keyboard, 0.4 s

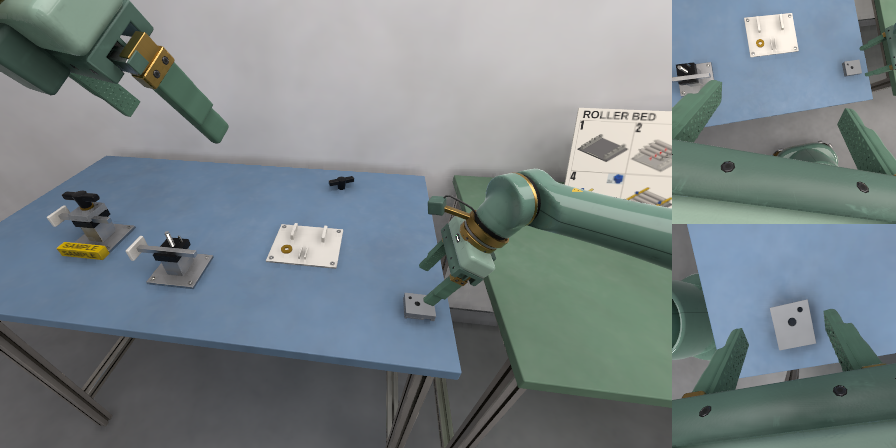R 171 431 371, -44 90 5, 12 1 99, 72. L -160 96 285, 25 82 52, 88 4 -47, 110. Base. Camera 1376, 0 63 78, 100 0 0

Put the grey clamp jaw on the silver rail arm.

R> d2 f17
